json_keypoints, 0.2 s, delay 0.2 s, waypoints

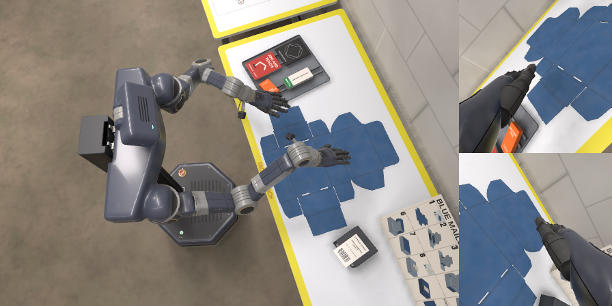R 648 -51 1002, 5 -23 -97, 89 45 -7, 28, tips 55 104 74, 26 140 101, 5 154 102, -18 145 97, -40 122 85. L 442 219 953, 0 0 -100, -100 0 0, 28, tips 56 -104 74, 26 -140 101, 4 -153 102, -18 -145 97, -40 -122 85. Base. Camera 420 -450 2353, -9 33 -94, 99 -3 -10
{"right": {"points": [643.0, -23.3, 1118.5, 627.2, -61.7, 1003.4, 669.7, -40.0, 1000.2], "thumb": [55.0, 104.0, 74.1], "index": [26.4, 140.1, 101.2], "middle": [4.6, 153.6, 101.6], "ring": [-17.6, 145.0, 97.2], "little": [-39.8, 122.3, 85.2]}, "left": {"points": [442.3, 219.1, 1072.6, 418.1, 218.8, 952.6, 466.0, 218.8, 952.5], "thumb": [55.8, -103.6, 74.3], "index": [26.2, -140.2, 101.1], "middle": [4.5, -152.8, 101.9], "ring": [-17.6, -145.2, 97.2], "little": [-39.9, -122.4, 85.1]}, "base": [0.0, 0.0, 0.000]}

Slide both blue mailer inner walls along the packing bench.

{"right": {"points": [663.3, -64.7, 1094.9, 636.9, -106.5, 983.0, 678.7, -84.5, 975.1], "index": [26.6, 142.6, 97.7], "middle": [4.8, 152.8, 102.3], "ring": [-17.4, 144.5, 98.0], "little": [-39.6, 122.3, 85.7]}, "left": {"points": [442.3, 218.4, 1072.7, 418.1, 218.2, 952.8, 466.1, 218.2, 952.7], "thumb": [55.9, -103.5, 74.3], "index": [26.5, -142.7, 97.7], "middle": [4.6, -152.9, 101.8], "ring": [-17.4, -144.7, 98.0], "little": [-39.8, -122.4, 85.0]}, "base": [-0.3, -0.3, 0.000]}
